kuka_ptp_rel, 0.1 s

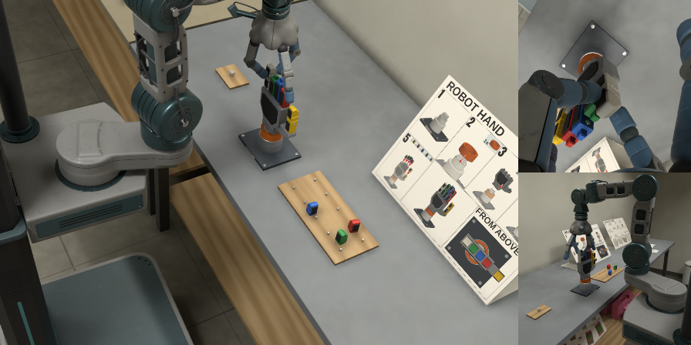R joints 17 -31 -11 115 2 73 14, 496 16 1076, 5 0 -100, 100 -3 5, 20, tips 0 -18 156, 97 0 156, 0 21 157, -97 0 156. Torso joints 594. Base. Camera -135 -1031 2044, 35 58 -73, 90 -43 9

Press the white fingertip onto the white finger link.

PTP_REL {A1 0.96, A2 0.72, A3 0.49, A4 -3.02, A5 0.05, A6 2.67, A7 -2.17}
GRIP(22.3)
